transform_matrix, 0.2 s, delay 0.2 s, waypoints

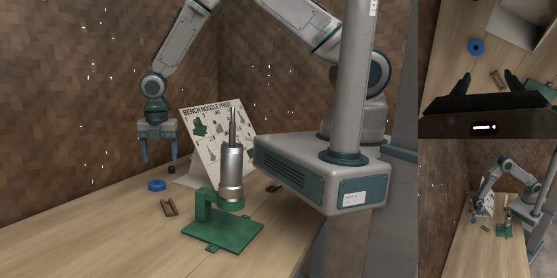R 330 444 128, 12 -6 -99, -40 -92 1, 77. Base. Camera -492 561 390, 92 -30 -24, -31 -95 0
matrix: 0.909 -0.401 0.115 0.330 -0.397 -0.916 -0.061 0.444 0.130 0.010 -0.991 0.128; gripper: 0.077
base: 0.000 0.000 0.000

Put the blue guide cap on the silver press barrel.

matrix: 0.742 -0.660 0.116 0.394 -0.650 -0.751 -0.113 0.450 0.161 0.009 -0.987 0.080
base: 0.000 0.000 0.001
